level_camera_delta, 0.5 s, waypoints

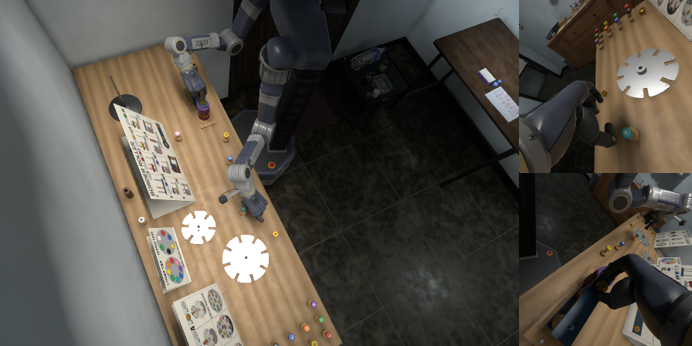R -116 1254 842, 0 100 0, 66 -1 -75, 16, tips 14 30 125, 24 62 126, 6 61 126, -10 43 56, -22 42 51. L 132 1283 306, 0 100 0, -69 0 72, 28, tips 16 -17 107, 16 -77 108, 6 -43 74, -10 -40 66, -21 -39 59. Base. Camera 1393, 12 93 35, 99 -13 0

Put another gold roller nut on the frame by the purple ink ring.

R500501501501572500485t502514496i498489496m500498499r500500500l501499500 L500500500500500500499t500500500i500500499m500500500r500500500l500501500 B500500500
